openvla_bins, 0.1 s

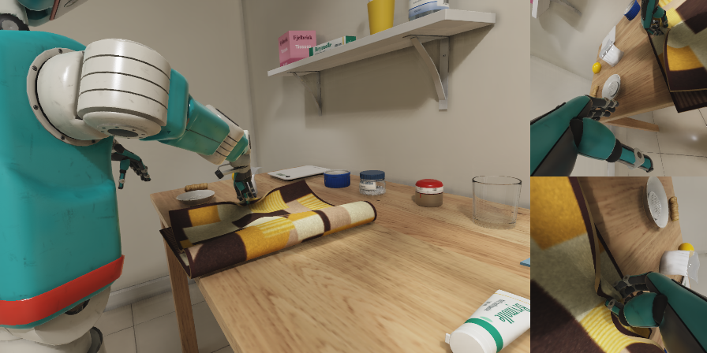R -45 67 804, 41 91 -2, -35 18 92, 4, tips 13 30 80, 18 44 83, 3 44 82, -8 40 81, -18 40 72. L -318 13 746, 9 97 21, -48 22 -85, 63, tips 10 7 81, 14 -70 82, 3 -70 83, -8 -70 80, -19 -69 67. Camera 265, -9 -98 -20

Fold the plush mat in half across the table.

128 128 128 128 128 128 0 128 126 130 128 129 129 128 130 128 128 128 128 128 129 128 128 128 128 128 128 128 255 128 128 128 128 128 128 128 128 128 128 128 128 128 128 128
